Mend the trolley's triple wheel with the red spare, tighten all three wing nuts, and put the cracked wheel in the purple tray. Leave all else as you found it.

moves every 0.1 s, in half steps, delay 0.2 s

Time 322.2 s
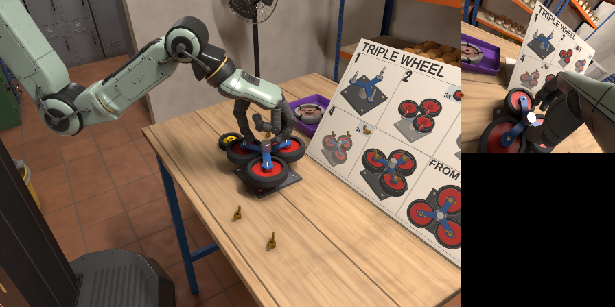C535 R507601416505600499599495487044t519524649i531588650m508588650r487548579e399584430

R500490502
hold
hold
hold
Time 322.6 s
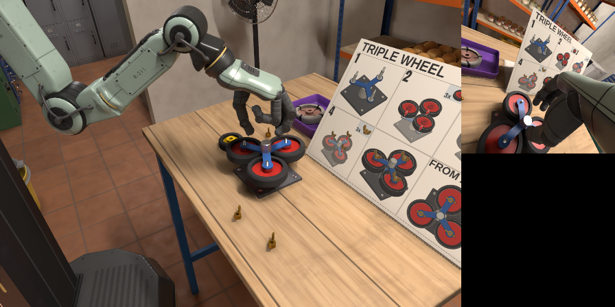C535 R507598417505600499599495487044t519524649i531588650m508588650r487548579e400584430

Rt500496501i499505501m500495498
Rt500485502i496517502m499480485
Rt500473501i493525501m499471466
Rt500471498i491525498m500473449
Rt500478497i493519496m501486463
Rm501498481
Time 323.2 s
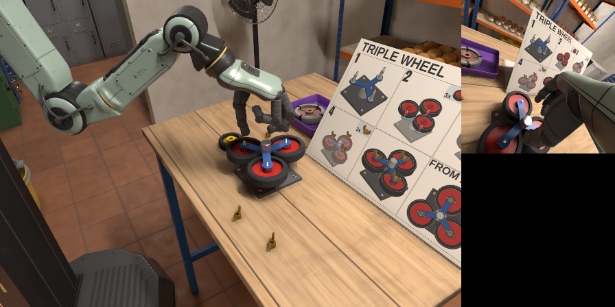C535 R507598417505600499599495487063t519503651i525611652m506560622r487548579e400584430

Rm500500492
hold
hold
hold
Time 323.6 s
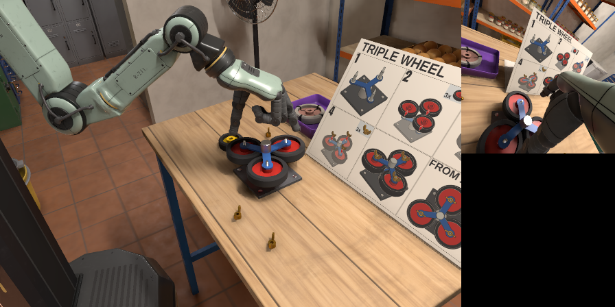C535 R507598417505600499599495487082t519487647i520625648m508553591r487548579e400584430

R502500518500504500500t500507501i499493501
R505500538500508500500t500510501i499489501
R507500558500512500500t500512501i500488501
R511500573500514498500t500511500i500490500
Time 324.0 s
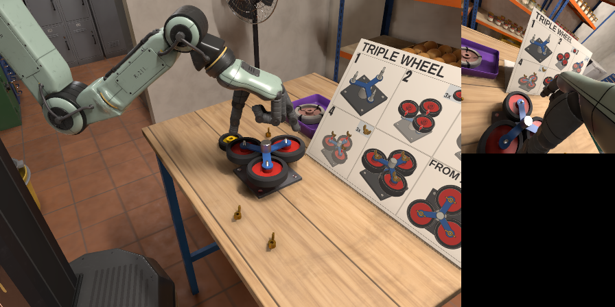C535 R508598419505600500599495485075t519491648i519620649m507552590r487548579e400584431

R514500587500516498500t500511500i500490500
R514502595500518500500t500510499i500490497
R511504600500520500500t500509496i500490492
R510516596500518498500t501510489i502490487
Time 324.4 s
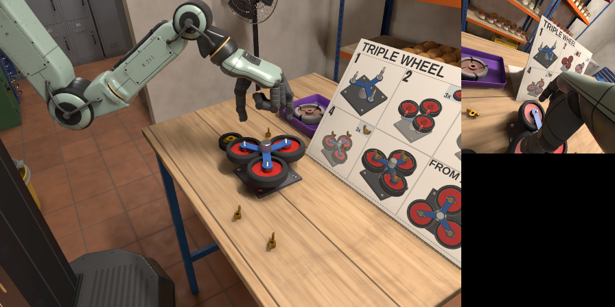C535 R510598437506600499596494474053t519506649i519605650m507552590r487548579e402584439

R507546572500514498500t502511482i502491484
R503574540502508500500t502508485i502491489
R502582518502504500500t501507491i501491495
R501574506t500508497i501491499
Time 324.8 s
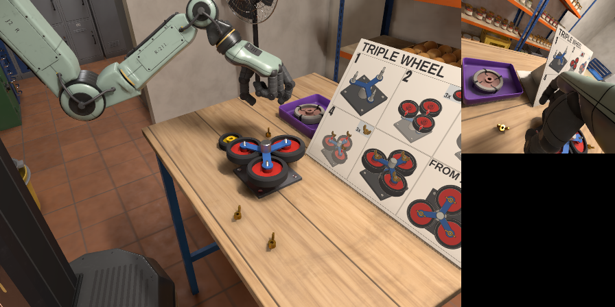C535 R512606455506600497592494462031t521521634i521590633m507552590r487548579e401583444

R500556500t500510499i500495500
R500538498i500495500
R500518498t500501500i500496500
Rt500499500
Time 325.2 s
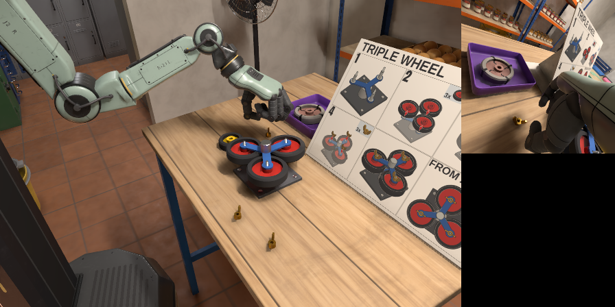C535 R512620456506600498592494461016t522531628i523581630m507552590r487548579e398584444

R500500500t500501500i500498500
Rt500503500
R498504500t500501500i500498500
R499516502t500501500i500499500
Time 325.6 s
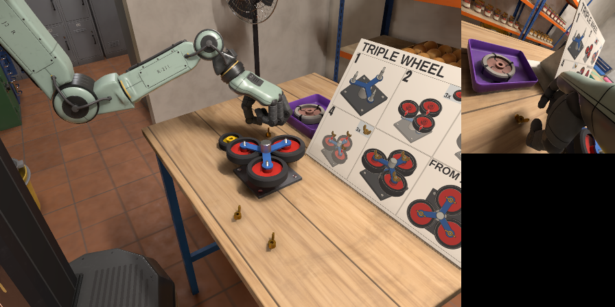C535 R512622456506600498592494461012t522533629i523577631m507552590r487548579e398585444

R499530504500498500500i500499500
R499536504t501505498i501496498m500500497r500500498
R500536502t500501500i500501500m501500500r500500501
R500528500i500501500m500500501r500500501
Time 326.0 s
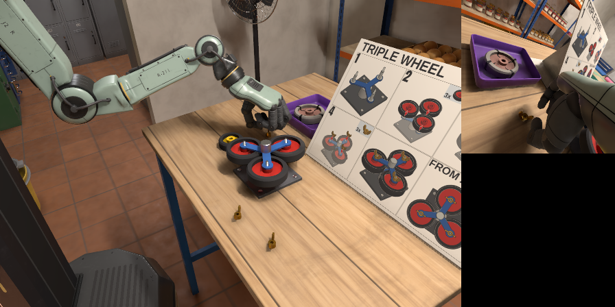C535 R512627457506600498592494462009t522535628i524576630m508552589r487548579e397585444

R498520500t500499501
R500510500
hold
hold
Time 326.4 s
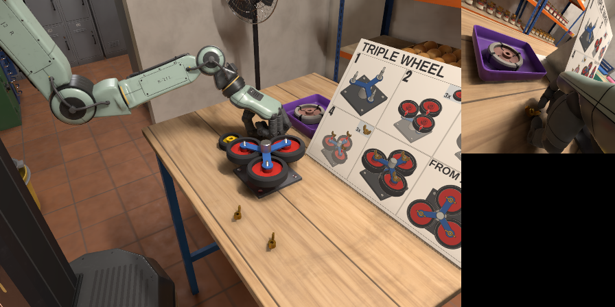C535 R512632457506600498592494462010t522536629i524577630m508552590r487548580e396585444

hold
Rt500503500i500497500
Rt500505500i500495500
hold
Ri501495500
Ri501495500
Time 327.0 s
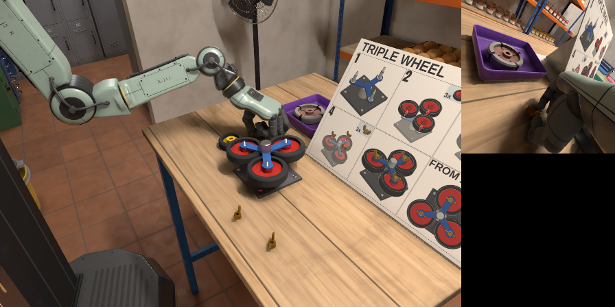C535 R512632457506600498592494462003t522540629i524573630m508552590r487548580e396585444

Rt500501500i501495500
Rt500503500i500495500
Rt500504500i500495500
Rt500504500i500496500
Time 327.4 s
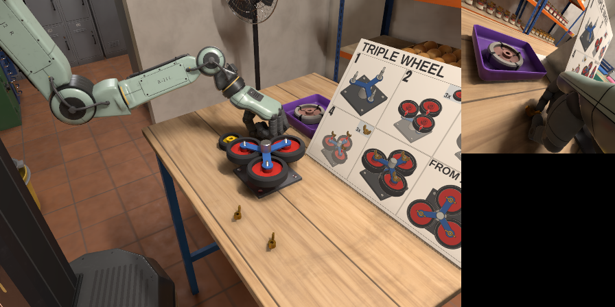C535 R512632457506600498592494462000t522542629i525567631m508552590r487548580e396585444

Rt500504500
R499496502t500501499i500499499
R499486502t501502498i501497498m500500498r500500498
R499474502t501504497i501494496m500500496r500500496
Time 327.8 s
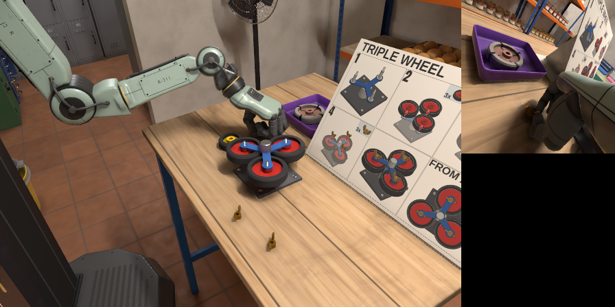C535 R512632457506600498592494462000t522545629i525565631m508552590r487548580e396585444

R500462502
R500450502t500505498m500500496r500500496
R500434498i501495498m500500496r500500497
R501422485500502500500m500500496r500500497
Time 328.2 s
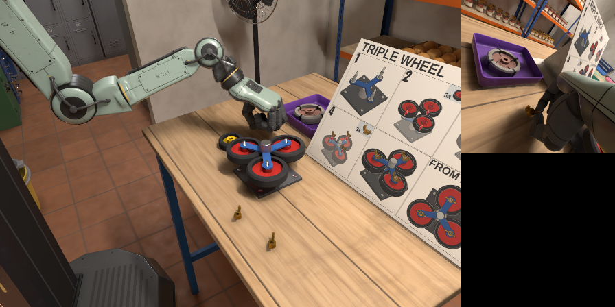C535 R512623458506600498592493462000t522545628i525563630m508552585r487548575e397585444

R506418466500504500500t501505498m500500496r500501497
R513436440500506502500
R517466414499508502500m500500496r500501497
R518490401498510500500
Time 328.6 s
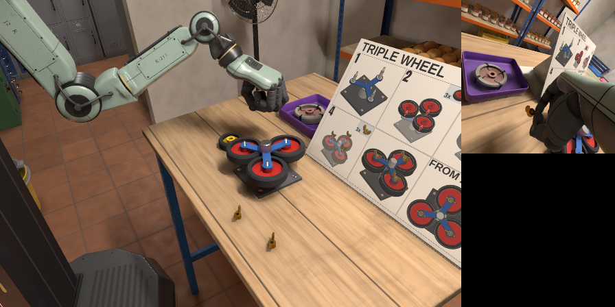C535 R513607450507600498591493459000t522545628i525563630m508552580r487549571e402583443

R518500399500510500500m500501497r500501497
R514504409500508500500
R510508422500508500500
R509514440498506499500m500501499r500501499
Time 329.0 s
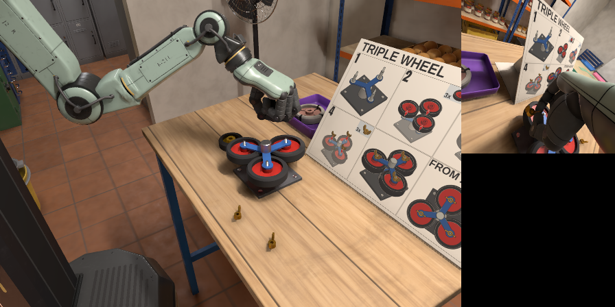C535 R517606429506600498588494453000t522545628i525563630m508553576r487550568e405582437

R506518464498504499500
R502516483
R501506494
hold
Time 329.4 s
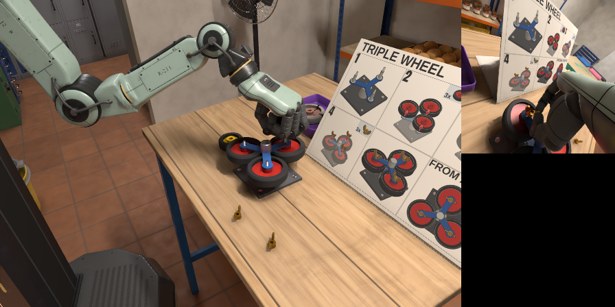C535 R519610419506600497586494450000t522545628i525563630m508554575r486551567e406582435

hold
hold
R500506502500502500500
R503510503
R502510501
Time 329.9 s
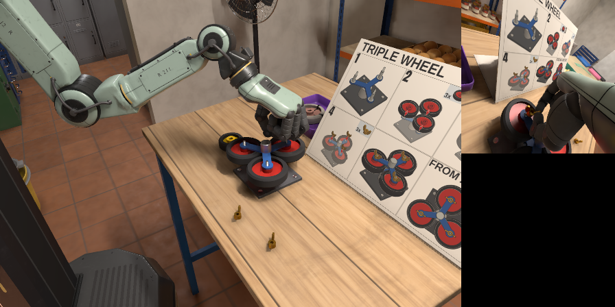C535 R519610419506600497586493450000t522545628i525563630m508554575r486551567e405582435

R502508500
R501506498
R500506500
hold
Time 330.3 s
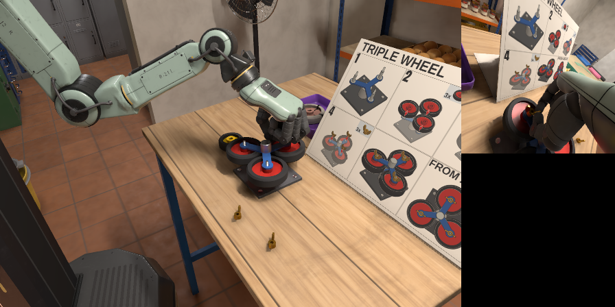C535 R519612419506600497586493449000t522545628i525563630m508554575r486551567e405582435

R500502500
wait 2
Rt500503499i500498499
Rt500499500i500499500
Ri500501500
Rt500499500
Rt500499500i500501500
Rt500499500i500501500
Rt500495500i499506500m500500501r500500501
Rt500492500i498513499m500499506r500498506
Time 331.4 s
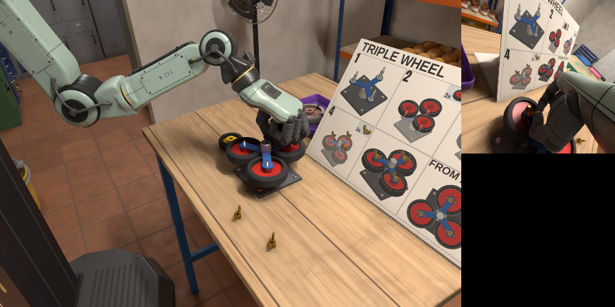C535 R519613419506600497586493449000t522543628i525565631m508554575r486551567e405582435

Rt500492500i498511500m500499507r500497508
Rt500496500i499506500m500500507r500497508
Rm500500507r500499506
Rt500501500m500499506r500500504
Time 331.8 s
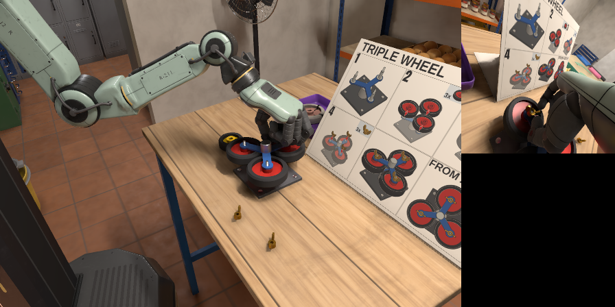C535 R519613419506600497586493449011t522535628i523577630m508553582r487549574e405582435

R500492500m500499504
R500478498m500500502
R494468493r500500501
R486466485m500500501
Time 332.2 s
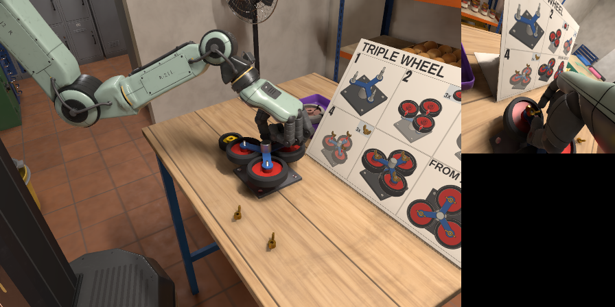C535 R519612419506600497586493449010t522535628i523577630m508552588r487548579e406582435

R474474467500498500500
R461484446
R449492430
R442496419500498500500
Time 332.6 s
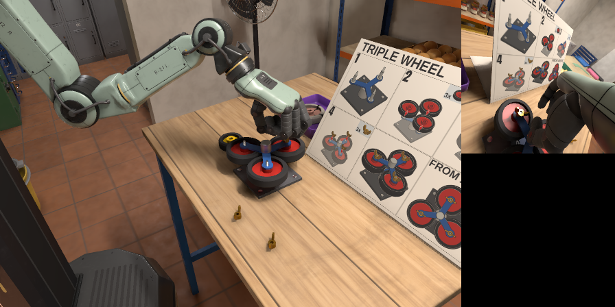C535 R515605414506600497586493450010t522536628i523577630m508552589r487548580e403583432

R437498416
R433498415500498502500
R434510419
R442534425498498500500
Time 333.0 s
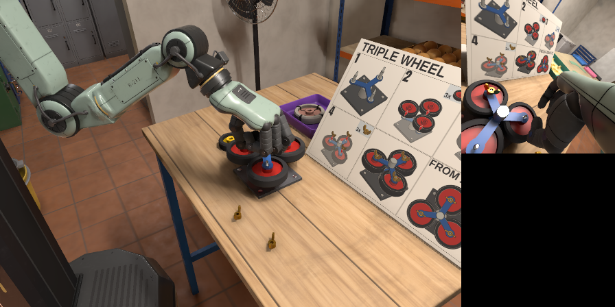C535 R502604396507600497587493451010t522536628i523577630m508552589r487548580e393586428

R455554441
R473564463
R486562483
R494552493500500500500
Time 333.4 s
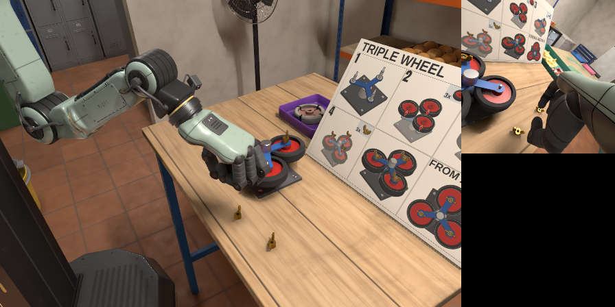C535 R490613381506600497588493452010t522536628i523577630m508552589r487548580e385588428

R498534499
hold
hold
hold
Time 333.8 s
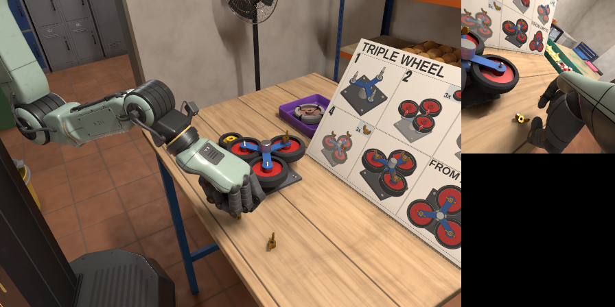C535 R489622379506600498588493453010t522536628i523577630m508552589r487548580e382588428

hold
R500516502
R499532504
R499538504500498500500
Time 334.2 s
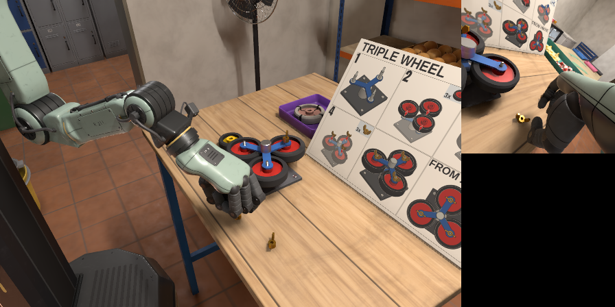C535 R489624379506600497588493453010t522536628i523577630m508552589r487548580e382588429

R500536502
R500528502
R500518502
R500508500
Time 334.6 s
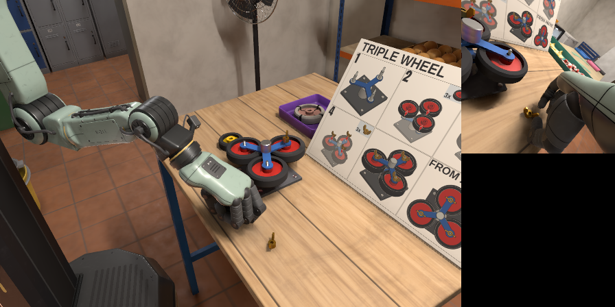C535 R489631380506600498588493453010t522536628i523577630m508552589r487548580e381588429

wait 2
Rt500501500i500499500
Rt500504500i500495500
hold
Ri500495500
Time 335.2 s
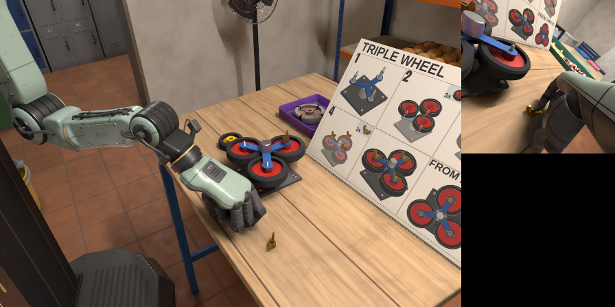C535 R489632380506600497588493453009t522536628i523577630m508552589r487548580e380589430

Rt500502500i500495500
Ri500495500
Rt500502500i500495500
Rt500503500i501495500
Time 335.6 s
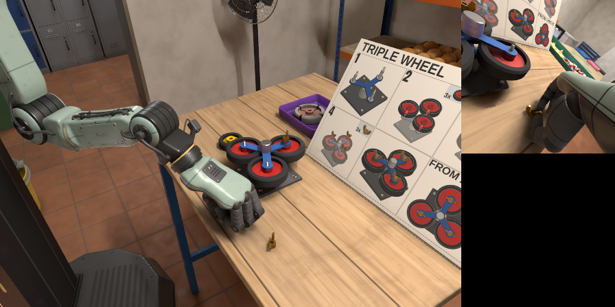C535 R489632380506600497588493453002t522540628i524570631m508552589r487548580e380589430

Rt500504500i501495500
Rt500504500
Rt500504500
R502492501t500500499i500498499
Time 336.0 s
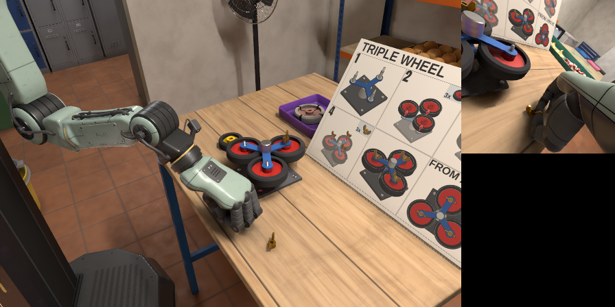C535 R489632380506600497588493453000t522543629i525564631m508552589r487548580e380589430

R502480501t501502498i501496497m500500497r500501498
R500464500500498500500t501504497i501494496m500500496r500500496
R498450500500496500500m500500496
R501434504500490500500t501505498m500500496r500500496
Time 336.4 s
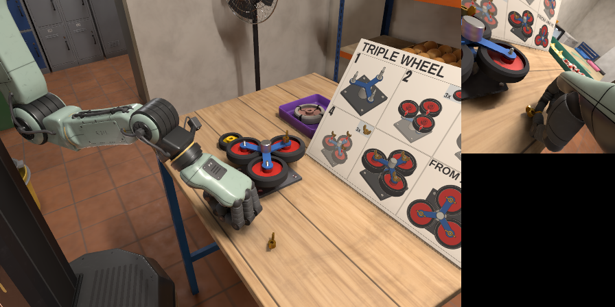C535 R489629380506600497588493454000t522544628i526563630m508552588r487549578e381588429

R505426511500484502500m500500496r500500497
R509428529500476502500m500500496r500500497
R513438546500468502500i501495498m500500496r500501497
R514456558500464502500
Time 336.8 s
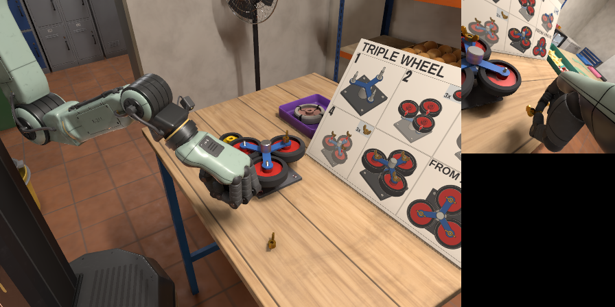C535 R490614382507600498592493462000t522545628i525563630m508552582r487548574e385588427

R513470563500462500500m500500497r500501497
R513482565502462500500
R515492566502462501500m500501497r500501497
R518500568502462501500
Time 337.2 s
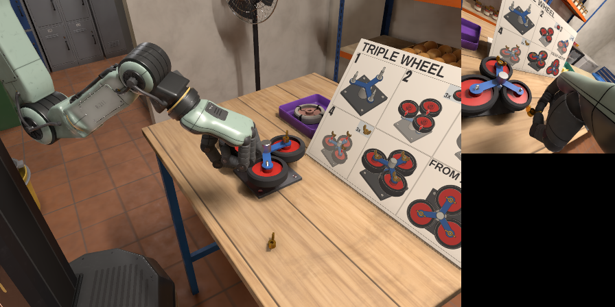C535 R492605395507600499599493489000t522544628i526562630m508552578r486550570e388587427

R518502568502462500500
R517504564502462500500
R514506560502464500500m500501500r500501500
R512510553502468500500
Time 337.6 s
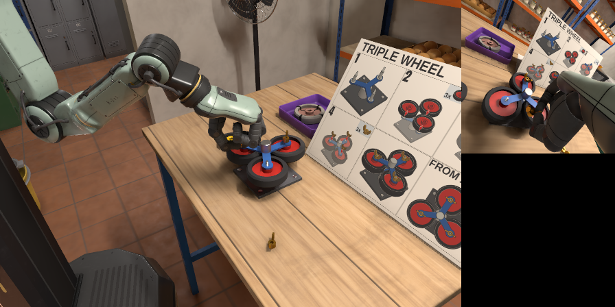C535 R496605410507600501598493517000t522544628i526562630m508553576r486551568e392586427

R511514540502474500500
R508516527502480500500
R504518516500486500500
R501512506
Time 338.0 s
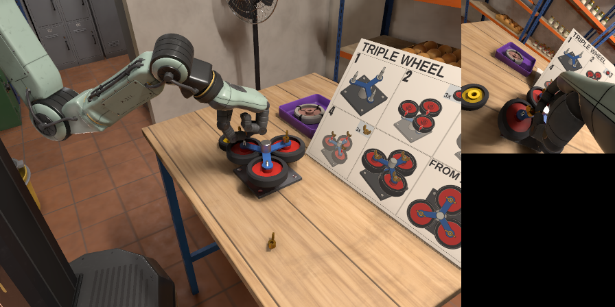C535 R498607420506600503592493539000t522544628i526562630m508554576r486551568e394586427

R500504502502498500500
hold
hold
R500504498
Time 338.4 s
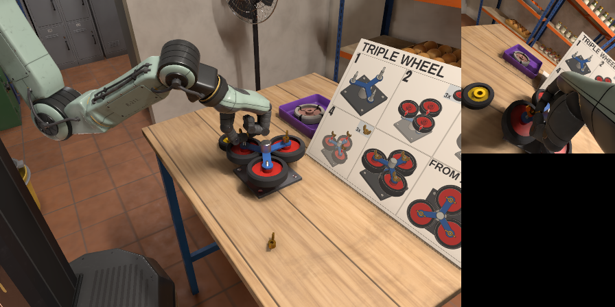C535 R499609421506600503590493543000t522544628i526562630m508554576r486551568e394586427

R500510498
R500512500
R500508500
R500506500
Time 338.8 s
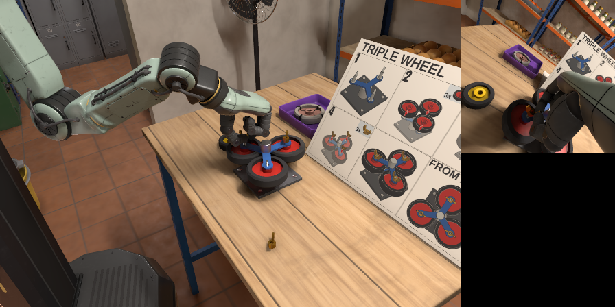C535 R499611421506600504590493543000t522544628i526562630m508554576r486551568e394586427

R500508500
R500508500
R500504500
hold
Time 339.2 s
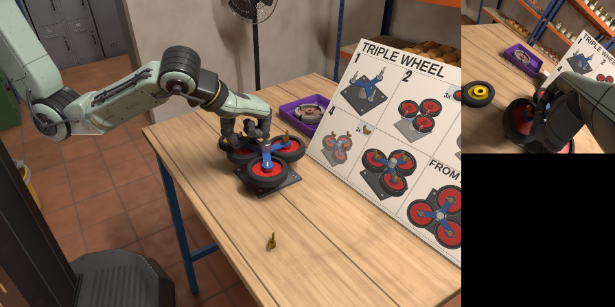C535 R499612421506600504590493543000t522544628i526562630m508554576r486551568e394586427

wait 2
Rt501504498i500497498
Rt500501499i500499499
Rt500499500i500501500
hold
Rt500499500i500501500
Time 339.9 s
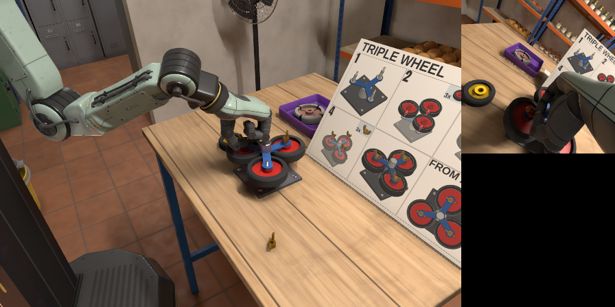C535 R499613421506600504590493543000t522543628i525564631m508554576r486551568e393586427

hold
Rt500497500i500503500
Rt500493500i499508500m500499504r500499503
Rt501491501i499512500m500498508r500498507
Rt501494500i499509500m500498509r500497508
Rt500498500i499505500m500500507r500499506
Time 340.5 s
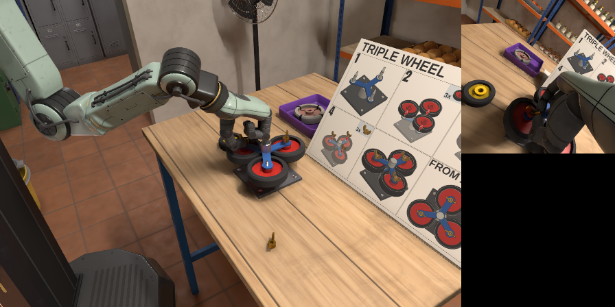C535 R499612421506600503590493543007t522536628i524572631m508553580r487550571e394586427

Rt500501500m500500505r500499505
R500498500t500502500m500500504r500500503
R500488500r500500502
R501476498500502500500
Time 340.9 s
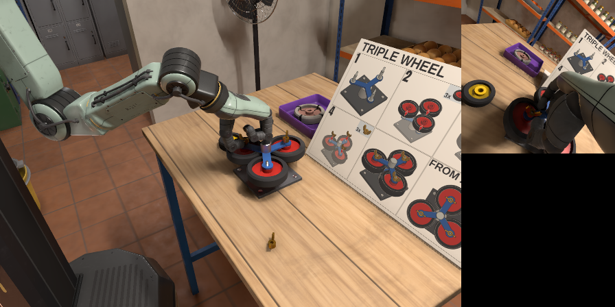C535 R499612421506600503590493543010t522535629i524577631m508552588r487548579e394586427

R500474492500506500500
R499476486500512500500
R503480469500520500500
R507484449500528500500
